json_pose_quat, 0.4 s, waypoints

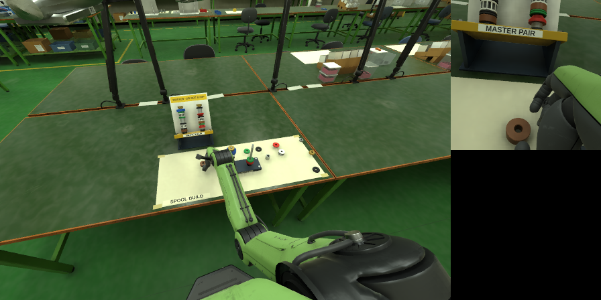R 625 -80 23, 17 40 -90, 92 -38 0, 26, tips 16 19 107, 16 76 108, 6 43 74, -10 41 66. Base. Head -18 48. Camera 125 -25 663, 64 -21 -74, -31 -95 0
{"arm": {"position": [0.625, -0.080, 0.023], "rotation": [0.123, -0.810, -0.541, -0.188], "gripper": 0.026, "thumb": [0.016, 0.019, 0.107], "index": [0.016, 0.076, 0.108], "middle": [0.006, 0.043, 0.074], "ring": [-0.010, 0.041, 0.066]}, "base": [0.000, 0.000, 0.000], "head": [-0.316, 0.836]}

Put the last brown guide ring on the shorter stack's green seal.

{"arm": {"position": [0.631, -0.075, 0.013], "rotation": [0.124, -0.809, -0.543, -0.189], "gripper": 0.025, "index": [0.016, 0.074, 0.107], "middle": [0.006, 0.044, 0.074], "ring": [-0.010, 0.040, 0.065]}, "head": [-0.314, 0.834]}
